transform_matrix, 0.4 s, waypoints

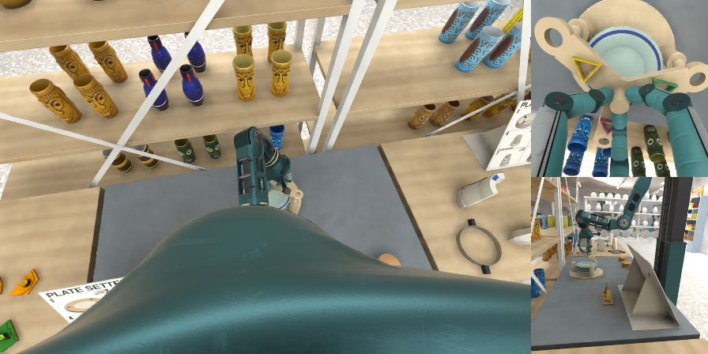R 446 -100 167, 0 0 -100, 31 95 0, 16, tips 0 -16 151, 14 8 151, -15 9 151. Base. Camera 93 -11 932, 44 -8 -89, -17 -99 0
matrix: -0.950 0.312 0.001 0.446 0.312 0.950 -0.001 -0.100 -0.001 -0.001 -1.000 0.167; gripper: 0.016; thumb: 0.000 -0.016 0.151; index: 0.014 0.008 0.151; middle: -0.015 0.009 0.151
base: 0.000 0.000 0.000

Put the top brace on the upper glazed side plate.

matrix: -0.950 0.312 0.002 0.445 0.312 0.950 -0.001 -0.100 -0.002 0.000 -1.000 0.163; gripper: 0.014; thumb: 0.000 0.008 0.136; index: -0.014 -0.010 0.129; middle: 0.015 -0.012 0.126
